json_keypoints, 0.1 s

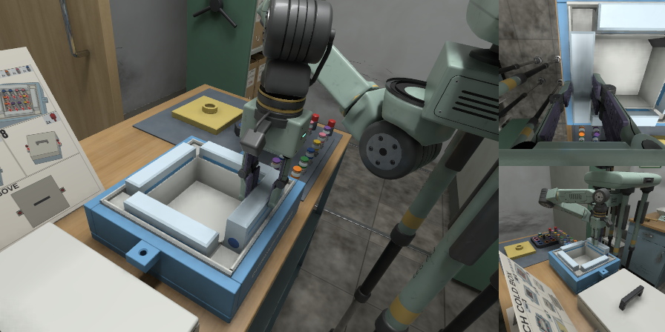R 402 219 944, 0 2 -100, 100 0 0, 33. Base. Camera 281 576 1260, 31 -75 -58, -87 -47 13
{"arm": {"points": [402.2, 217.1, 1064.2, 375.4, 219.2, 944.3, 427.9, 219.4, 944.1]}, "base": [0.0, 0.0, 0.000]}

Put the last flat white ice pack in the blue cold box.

{"arm": {"points": [402.1, 220.1, 1044.7, 380.3, 221.3, 924.8, 423.2, 221.4, 924.6]}}
